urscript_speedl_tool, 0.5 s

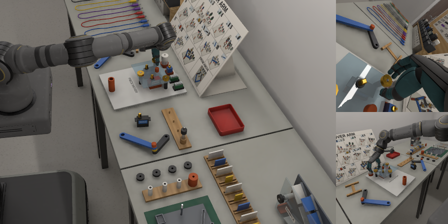R -5 1071 1355, 0 100 0, -15 0 99, 34, tips 11 15 104, 18 63 105, 4 62 105. Camera 1134, 3 71 71, 100 -4 0

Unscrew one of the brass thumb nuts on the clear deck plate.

speedl(in_tool([0.000, 0.000, -0.015, 0.00, 0.00, 0.18]), a=5)
rq_move(141)
set_thumb([0.000, 0.000, 0.000])
set_index([0.000, 0.000, 0.000])
set_middle([0.000, -0.004, 0.002])
